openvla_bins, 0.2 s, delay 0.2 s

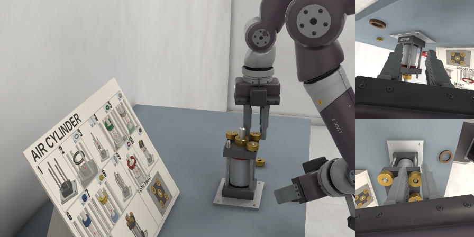R 173 31 1325, 0 94 35, 100 1 -4, 25. L 227 149 1189, -44 30 85, -85 18 -50, 42. Base. Camera 633, 1 -94 -35

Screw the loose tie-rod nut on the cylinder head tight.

131 129 126 128 212 160 0 128 128 128 128 128 128 114 128 128 128
